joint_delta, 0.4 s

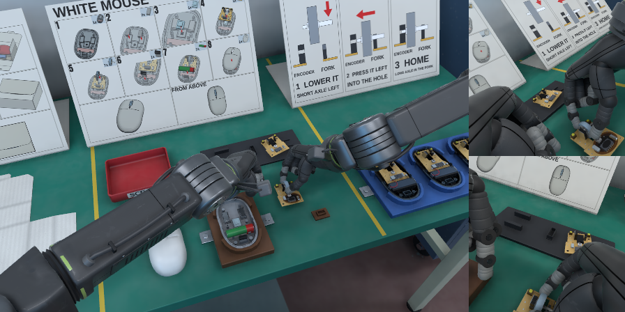R joints 93 43 -109 125 -137 57 -59, 473 -48 26, -3 49 -87, 97 -19 -14, 9, tips 14 25 104, 13 55 105, 6 38 52, -9 36 47, -18 35 43. L joints 86 46 -98 117 62 -34 58, 476 11 57, -12 -41 -90, -84 53 -13, 0, tips 18 -37 68, 15 -40 104, 6 -36 63, -8 -34 55, -19 -33 50. Torso joints 606. Camera 123 236 596, 60 -30 -74, -47 -88 -3

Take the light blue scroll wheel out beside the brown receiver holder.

R495498499497495499501491t501512496i502489497m500500500r500500500l500500500 L500500500500500500500501t501499500i500500500m500500500r500500500l500500500
